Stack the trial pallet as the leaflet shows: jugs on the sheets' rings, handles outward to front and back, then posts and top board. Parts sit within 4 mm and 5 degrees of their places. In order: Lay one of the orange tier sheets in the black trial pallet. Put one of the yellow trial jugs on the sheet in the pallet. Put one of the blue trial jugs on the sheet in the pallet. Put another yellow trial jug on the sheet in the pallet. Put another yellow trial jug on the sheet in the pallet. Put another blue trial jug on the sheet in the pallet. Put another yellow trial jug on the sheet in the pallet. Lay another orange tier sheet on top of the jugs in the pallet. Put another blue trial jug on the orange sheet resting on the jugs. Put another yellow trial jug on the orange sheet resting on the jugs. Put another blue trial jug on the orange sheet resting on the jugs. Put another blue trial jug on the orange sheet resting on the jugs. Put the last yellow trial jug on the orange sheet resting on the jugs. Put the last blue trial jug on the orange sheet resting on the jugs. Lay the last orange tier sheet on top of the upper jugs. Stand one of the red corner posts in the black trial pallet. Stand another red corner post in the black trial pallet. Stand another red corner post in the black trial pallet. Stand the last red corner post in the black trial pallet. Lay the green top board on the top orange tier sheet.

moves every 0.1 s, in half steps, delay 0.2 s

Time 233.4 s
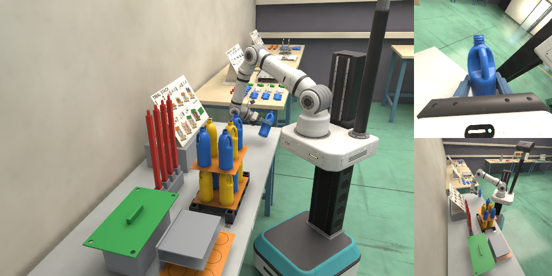C525 R582691682590544496520452414054e553580654

R482494504522488482500
R480492502522488484500
R478492502522488484500
R476492502524486486500
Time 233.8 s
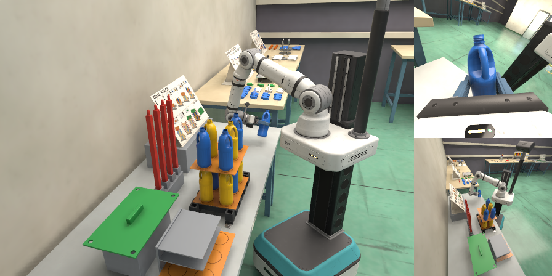C525 R579690682594533508521462410054e548584652

R476494502524486486500
R474494502524486488500
R472494502524486488500
R470494500524484490500
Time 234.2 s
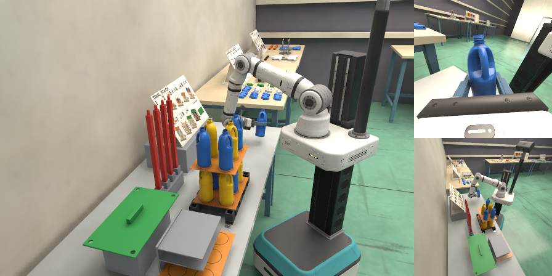C525 R574688683595521521526475407054e542588648

R468496498524484492500
R468496498524484492500
R468498498524484492500
R476510500518488494500
